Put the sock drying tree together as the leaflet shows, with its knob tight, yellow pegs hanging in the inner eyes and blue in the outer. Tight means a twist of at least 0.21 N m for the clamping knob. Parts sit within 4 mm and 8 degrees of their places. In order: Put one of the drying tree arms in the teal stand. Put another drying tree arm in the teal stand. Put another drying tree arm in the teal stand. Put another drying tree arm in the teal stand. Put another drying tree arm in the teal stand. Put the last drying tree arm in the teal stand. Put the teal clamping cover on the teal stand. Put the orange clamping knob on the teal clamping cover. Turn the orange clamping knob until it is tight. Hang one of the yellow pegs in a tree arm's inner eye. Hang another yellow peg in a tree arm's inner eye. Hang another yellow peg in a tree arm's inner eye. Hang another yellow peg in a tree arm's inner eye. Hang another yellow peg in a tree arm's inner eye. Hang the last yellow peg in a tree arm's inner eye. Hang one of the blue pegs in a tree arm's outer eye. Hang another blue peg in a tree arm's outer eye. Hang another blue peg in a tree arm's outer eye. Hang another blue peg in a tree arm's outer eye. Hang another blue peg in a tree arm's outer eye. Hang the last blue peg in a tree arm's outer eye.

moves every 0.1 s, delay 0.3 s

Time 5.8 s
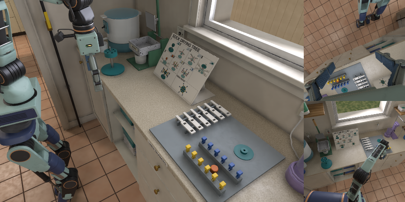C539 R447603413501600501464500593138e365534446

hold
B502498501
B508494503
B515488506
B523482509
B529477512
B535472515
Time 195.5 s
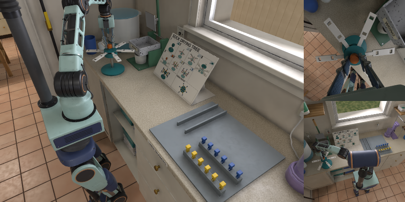C539 R429646584500600499599500512038e416561499

R500500500500489500500
R500500500500478500500
R501500500500466500500
R500500500500456500500
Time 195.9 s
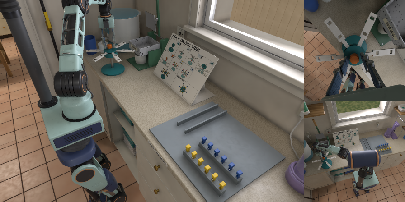C539 R429646584501600499599500515046e416561499

R500499500500452500500
R500499500500451500500
R500500500500451500500
R500501500500451500500
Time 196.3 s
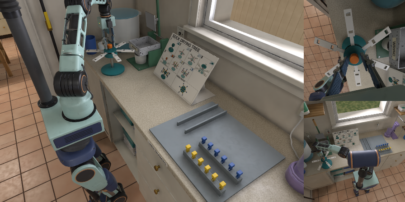C539 R429646584501600500576499565046e418561498

R500500500500451500500
R500500500500451500500
R500500500499451500500
R500500500499451500500
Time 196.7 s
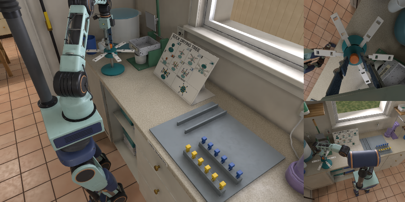C539 R430646584501600501512499599046e422561498

R500500501500450500500
R500500500500451500500
R500500500500452500500
R500500500499451500500
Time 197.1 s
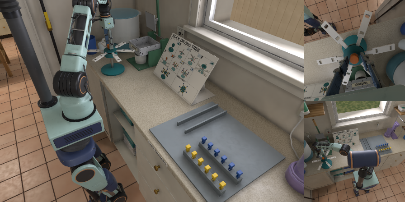C539 R430646585501600501440500580046e426561498

R500500500499452500500
R500500500500451501500
R500500499500451501500
R500500499500451500500
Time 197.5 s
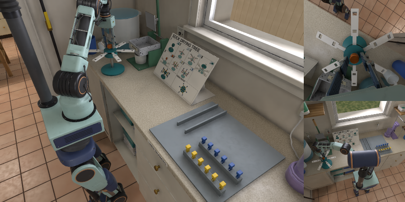C539 R429646585500600501402500519046e430562498

R500500500500451500500
R500500500500451500500
R500500500500452500500
R500500500500452500500
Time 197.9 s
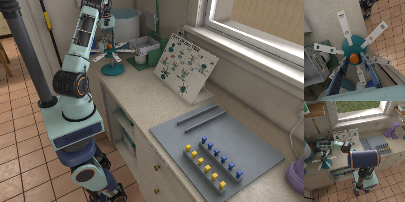C539 R429646585499600501415500447046e434562497

R500500501500451500500
R501500500500451500500
R500500500500452500500
R500500500500451500500
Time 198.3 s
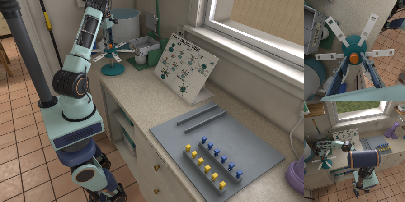C539 R429645584499600500474500404046e438564497

R500500500500451500500e511507502
R500500500500451500500
R500500500500451500500
R499500500500453500500
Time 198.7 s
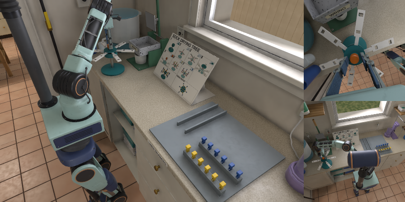C539 R429645584500600499546500411046e442566498

R499500500500463500500
R500500500500476500500
R501500500500486500500
R500500500500493500500
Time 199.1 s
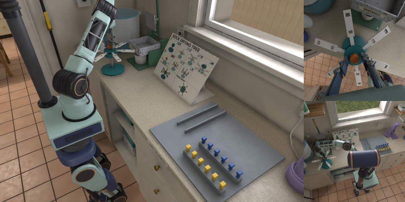C539 R429645584500600499593499463046e446569498

hold
hold
R500500500500500500500
hold
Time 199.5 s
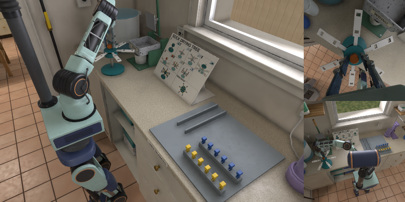C539 R429645584501600499598499481046e447570498

R500500500500500500482
hold
hold
hold
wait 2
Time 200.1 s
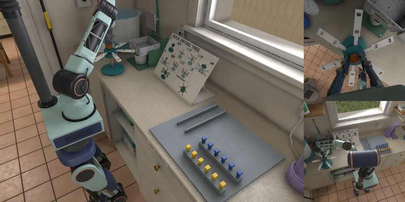C539 R429645584501600499598499481031e447570498

R500500500500509500496
R500501500500520500500
R500501500500531500500
R501501500500539500500
R501501500500543500500
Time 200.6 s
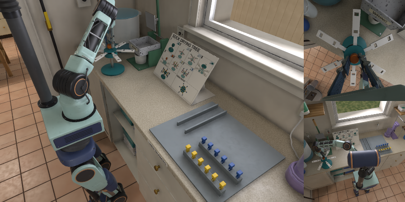C539 R429645584500600499596499472031e447569498

R500501500500541500500
R500501500500532500500
R500501500500522500500
R500501500500513500500
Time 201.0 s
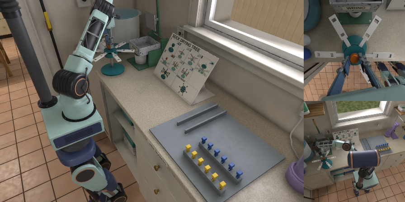C539 R429645584500600499564500424031e444567498

R500501500500506500500
R500501500500503500500
hold
hold
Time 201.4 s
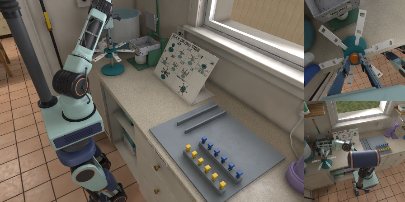C539 R429645584499600499539500408031e442566498

R500501500500509500500
R500501500500519500500
R500501500500530500500
R500501500500539500500
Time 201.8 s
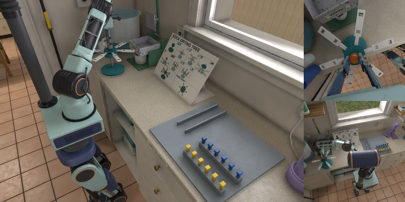C539 R429645584499600499536500407031e442566498

R500502500500543499500e495498501
R500502500500541499500e495499501
R500501500500532500500e495498500
R500501500500522500500
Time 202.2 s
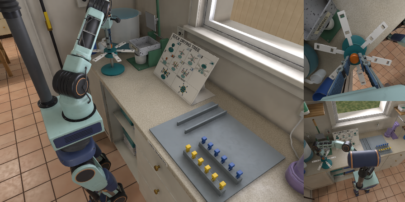C539 R429645584499600500486500401031e440565498

R500501500500513500500
R500501500500506500500
hold
R500501500500501500500
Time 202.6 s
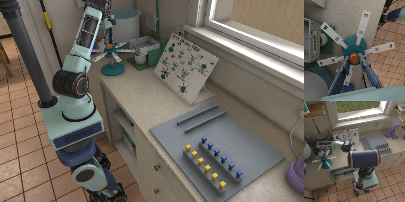C539 R429645585500600500446500416031e438564498

hold
hold
R500501500500508500500
R500501500500519500500
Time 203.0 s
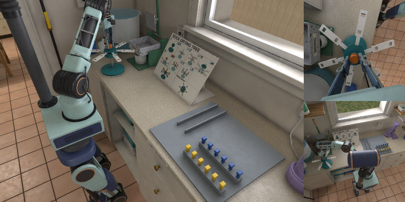C539 R429645585500600500442500418031e438564498

R500501500500531500500
R500501500500539500500
R500501500500543500500
R500501501500542500500
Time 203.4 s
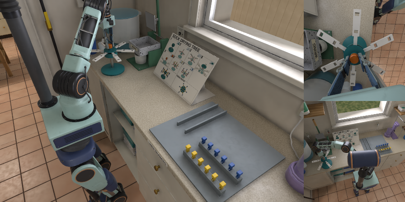C539 R429645585499600500428500431031e437563498

R500501501500532500500
R500501500500522500500
R500501500500513500500
R500502500500507500500
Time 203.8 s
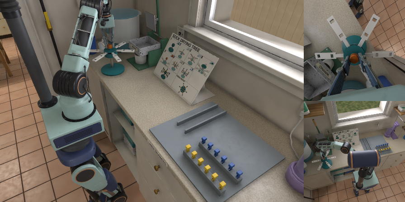C539 R429645585500600500401500486031e433563498

hold
hold
R500501500500509500500
R500501500500520500500
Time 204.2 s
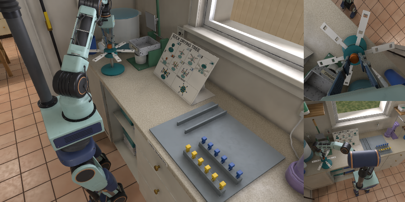C539 R429645585500600501400500503031e432562498

R500501500500531500500
R500502500500539500500
R500502500500542500500
R500502500500542500500
